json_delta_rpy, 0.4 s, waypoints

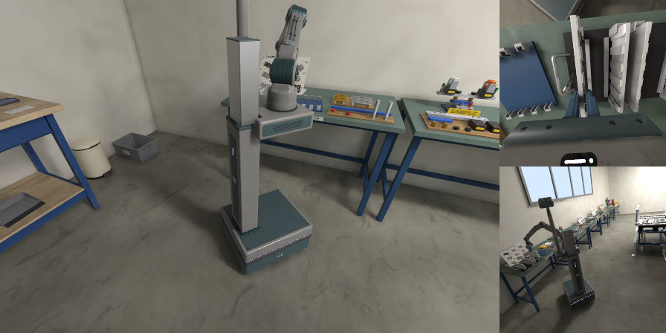R 381 528 157, -1 -1 -100, -66 75 0, 11. Base. Camera -560 -919 569, 36 74 -57, 90 -44 0

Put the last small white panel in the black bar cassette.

{"arm": {"position": {"x": 0.1, "y": 4.0, "z": -7.8}, "rotation": {"roll": -1.5, "pitch": 1.4, "yaw": 0.0}, "grip": 0.00}, "base": {"forward": -0.1, "left": 0.0, "turn_left": 0.0}}
